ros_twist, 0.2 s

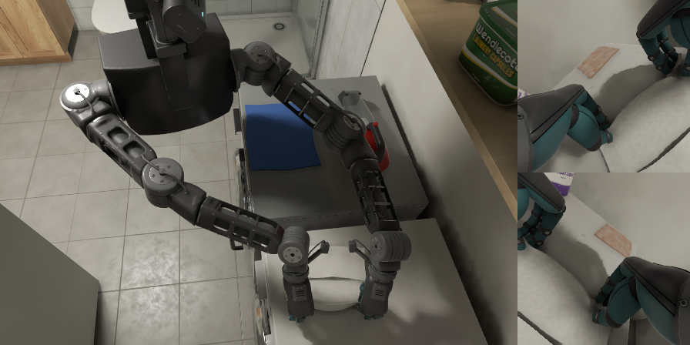R 678 142 866, -2 1 -100, 98 -20 -2, 13, tips 14 21 125, 21 49 125, 4 49 125, -12 48 122. L 730 297 865, -4 1 -100, -86 50 4, 1, tips 15 -32 124, 21 -48 125, 4 -47 125, -13 -47 122. Base. Camera 836 -49 1873, -50 20 -84, 35 94 1

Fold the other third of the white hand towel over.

right_twist: {linear: {x: 0.000, y: 0.000, z: 0.000}, angular: {x: 0.00, y: 0.00, z: 0.00}}
right_gripper: {position: 0.000}
right_thumb: {thumb_x: 0.018, thumb_y: 0.150, thumb_z: -0.075}
right_index: {index_x: -0.010, index_y: -0.087, index_z: -0.047}
right_middle: {middle_x: 0.005, middle_y: -0.047, middle_z: -0.023}
right_ring: {ring_x: 0.000, ring_y: 0.000, ring_z: 0.000}
left_twist: {linear: {x: 0.000, y: 0.000, z: 0.000}, angular: {x: 0.00, y: 0.00, z: 0.00}}
left_gripper: {position: 0.000}
left_thumb: {thumb_x: 0.000, thumb_y: 0.000, thumb_z: 0.000}
left_index: {index_x: 0.000, index_y: 0.000, index_z: 0.000}
left_middle: {middle_x: 0.000, middle_y: 0.000, middle_z: 0.000}
left_ring: {ring_x: 0.000, ring_y: 0.000, ring_z: 0.000}
cmd_vel: {linear: {x: 0.000, y: 0.000}, angular: {z: 0.00}}
